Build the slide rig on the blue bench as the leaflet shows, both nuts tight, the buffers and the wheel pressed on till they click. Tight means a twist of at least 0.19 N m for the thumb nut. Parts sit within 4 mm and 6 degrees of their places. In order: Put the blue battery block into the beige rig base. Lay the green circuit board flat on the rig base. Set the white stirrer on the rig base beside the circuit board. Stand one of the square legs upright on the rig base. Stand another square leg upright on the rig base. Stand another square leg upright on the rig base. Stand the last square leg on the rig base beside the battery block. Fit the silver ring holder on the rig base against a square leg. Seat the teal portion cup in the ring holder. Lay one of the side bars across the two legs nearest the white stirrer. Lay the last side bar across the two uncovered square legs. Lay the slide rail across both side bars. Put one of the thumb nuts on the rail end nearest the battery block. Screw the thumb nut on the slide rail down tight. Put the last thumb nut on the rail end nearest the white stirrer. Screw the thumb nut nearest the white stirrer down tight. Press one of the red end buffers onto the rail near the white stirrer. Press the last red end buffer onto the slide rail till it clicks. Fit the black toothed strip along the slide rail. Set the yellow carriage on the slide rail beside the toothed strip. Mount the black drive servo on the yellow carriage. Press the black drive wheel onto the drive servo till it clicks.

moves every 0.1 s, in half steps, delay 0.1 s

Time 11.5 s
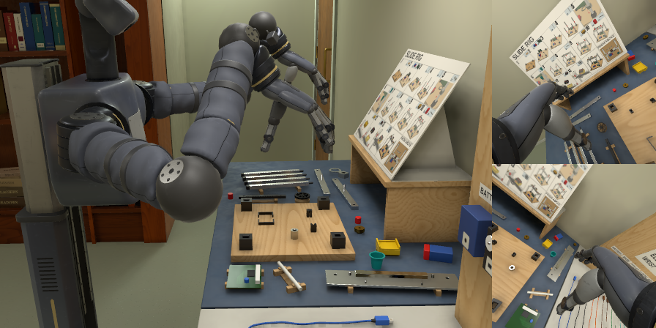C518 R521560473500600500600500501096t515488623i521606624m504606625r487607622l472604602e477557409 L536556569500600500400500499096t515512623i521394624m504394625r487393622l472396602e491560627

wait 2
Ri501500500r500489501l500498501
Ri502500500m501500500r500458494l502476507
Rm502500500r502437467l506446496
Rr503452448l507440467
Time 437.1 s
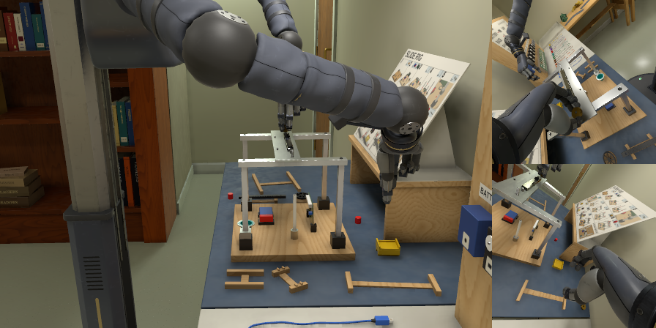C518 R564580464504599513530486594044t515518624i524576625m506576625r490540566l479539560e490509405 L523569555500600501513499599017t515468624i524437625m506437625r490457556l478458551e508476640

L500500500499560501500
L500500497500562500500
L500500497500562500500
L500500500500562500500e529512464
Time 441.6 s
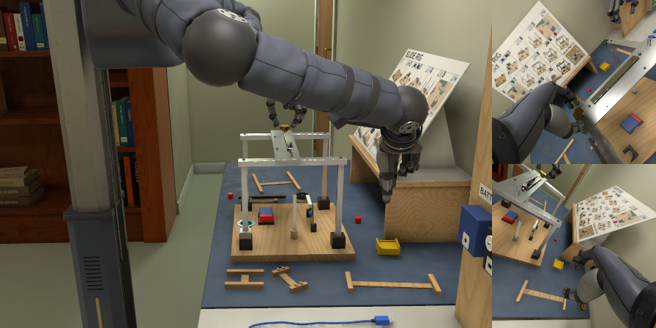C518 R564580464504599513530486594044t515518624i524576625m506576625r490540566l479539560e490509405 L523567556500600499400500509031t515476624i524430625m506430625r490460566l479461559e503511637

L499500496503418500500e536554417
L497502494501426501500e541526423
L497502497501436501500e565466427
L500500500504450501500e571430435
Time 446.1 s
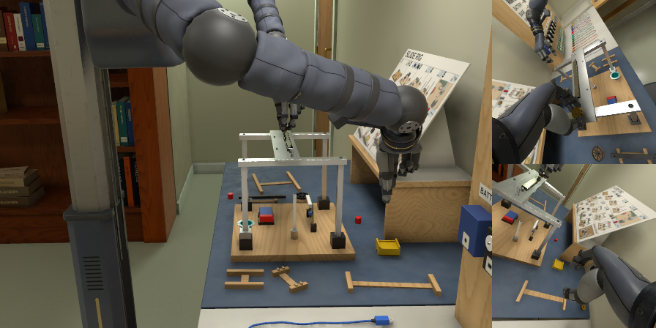C518 R564580464504599513530486594044t515518624i524576625m506576625r490540566l479539560e490509405 L523569555500600500476500597016t515469624i524438625m506438625r490457556l478458551e507472641

L500500500500520500500e531448457
L501500501500518500500e522462463
L501502501501520499500
L500502500501530499500
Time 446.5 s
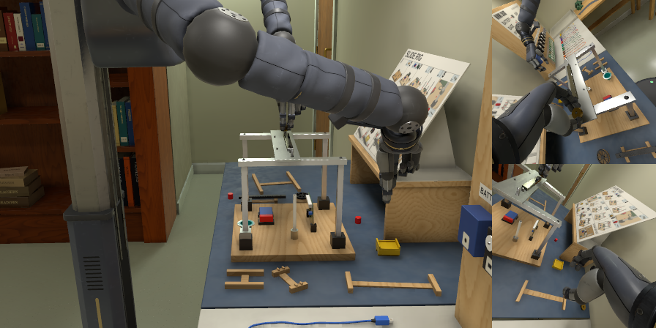C518 R564580464504599513530486594044t515518624i524576625m506576625r490540566l479539560e490509405 L523569555500600500490500600017t514470624i524438625m507438625r490457556l478458551e511465635

L499500499501544501500e474588547
L497500503499554501500e479588533
L499500504499560501500
L500500500500562500500
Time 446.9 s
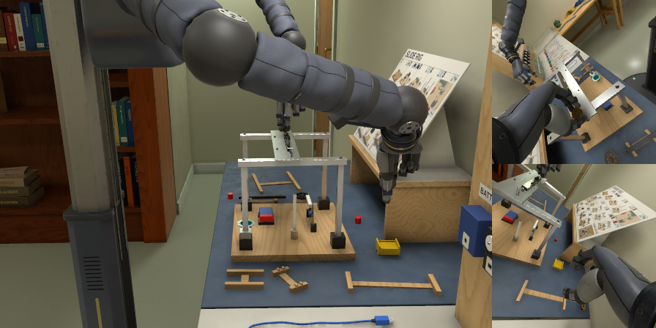C518 R564580464504599513530486594044t515518624i524576625m506576625r490540566l479539560e490509405 L523569556500600500524500597017t514470624i524438625m507438625r490457556l478458551e508480640

L501500496500562500500
L500500497500562500500e528514466
L499500499500562500500e532508459
L499500501500556500500t501487497e528506463
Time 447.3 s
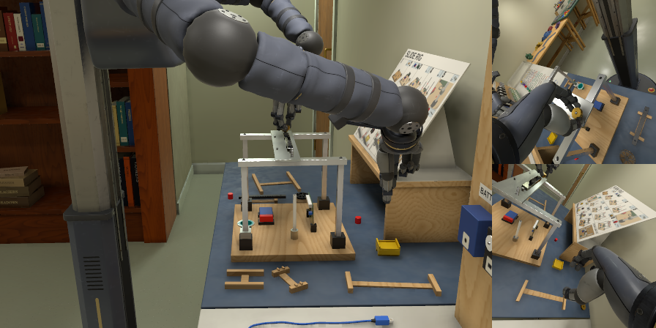C518 R564580463504599513530486594044t515518624i524576625m506576625r490540566l479539560e490509405 L523569555500600500565500576017t514470624i524438625m507438625r490457556l478458551e514484633

L500500503500544500500e522504469
L501500501500528500500
hold
hold
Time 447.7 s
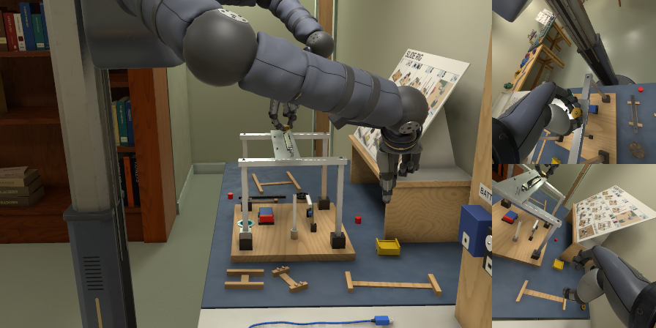C518 R564580464504599513530486594044t515518624i524576625m506576625r490540566l479539560e490509405 L523569555500600500584500554017t514470624i524438625m507438625r490457556l478458551e517485629

hold
hold
L500500500
L500500500500502500500t501493498i499504499m500503499
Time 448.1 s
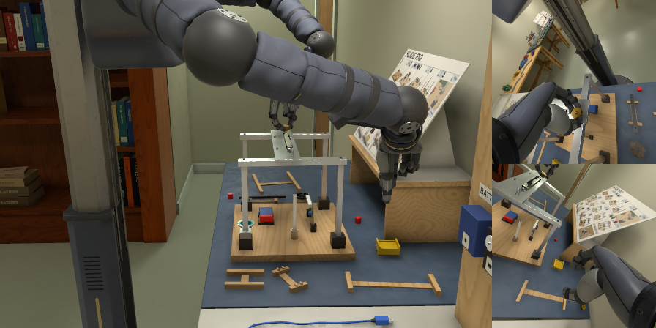C518 R564580464504599513530486594044t515518624i524576625m506576625r490540566l479539560e490509405 L523569556500600500584500554017t514470624i524438625m507438625r490457556l478458551e517485629

Lt500499500i500501500m500501500
Lt500501500i500499500m500499500
Lt500502500i500497500m500497500
Lt500503500i500496500m500496500
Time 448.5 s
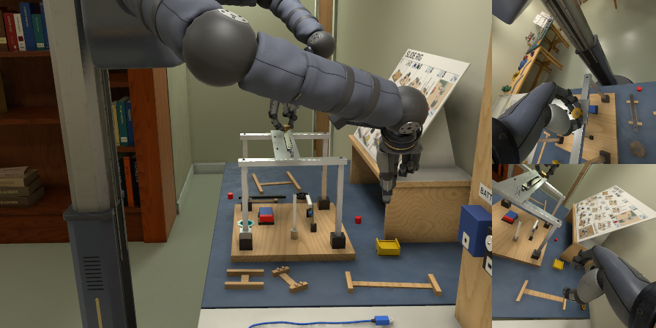C518 R564580463504599513530486594044t515518624i524576625m506576625r490540566l479539560e490509405 L523569555500600500584500554021t515472625i524436625m507436625r490457556l478458551e517485629

Lt500505500i500494500m500494500r500501502l500501501
Lr500502504l500502504
Lr500503505l500501503
Lr500501506l501501505
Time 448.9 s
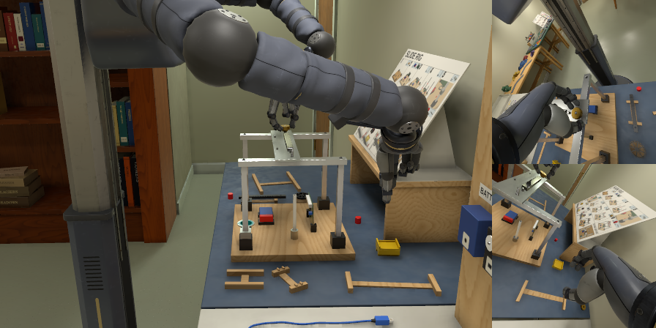C518 R564580464504599513530486594044t515518624i524576625m506576625r490540566l479539560e490509405 L523569555500600500584500554031t514476625i524431625m507430625r490459560l478460554e517485629

hold
L499496499r500500504l500500503
L499492499l500500502
L499492501500490500500r500500502
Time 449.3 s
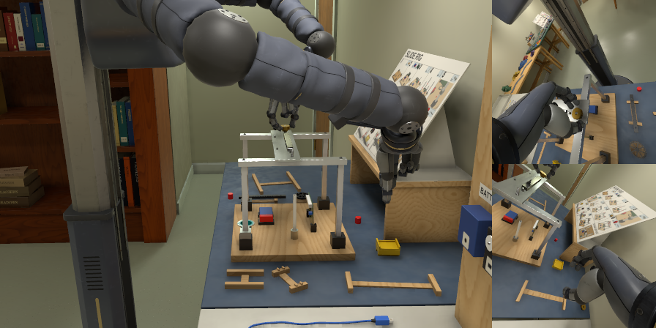C518 R564580464504599513530486594044t515518624i524576625m506576625r490540566l479539560e490509405 L523568555500600500584500554031t514477625i524430625m507430625r490460565l478460558e517485629

L499496501500472500500l501501502
L499498501500448500500e474492539
L499500501500424500500e464484549
L499498501500412500500e458478552
